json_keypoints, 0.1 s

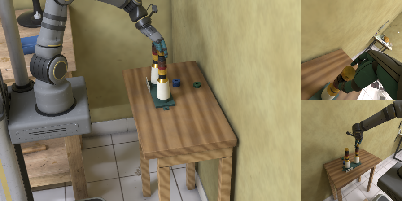R 476 112 228, 26 3 -96, 28 -96 5, 35, tips 13 7 105, 12 72 105, 5 36 62. Base. Camera 172 -1542 1129, 13 82 -55, 98 -18 -5
{"arm": {"points": [444.6, 107.9, 344.1, 468.6, 137.9, 227.1, 484.0, 85.3, 229.7], "thumb": [13.0, 6.6, 104.5], "index": [12.2, 71.9, 105.3], "middle": [4.8, 36.1, 61.8]}, "base": [0.0, 0.0, 0.000]}

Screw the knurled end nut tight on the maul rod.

{"arm": {"points": [448.7, 108.3, 351.8, 468.5, 137.5, 233.9, 484.0, 85.1, 236.2], "thumb": [13.1, 7.3, 104.5], "index": [12.2, 72.2, 105.3], "middle": [4.8, 36.3, 61.2]}, "base": [0.1, 0.0, 0.000]}
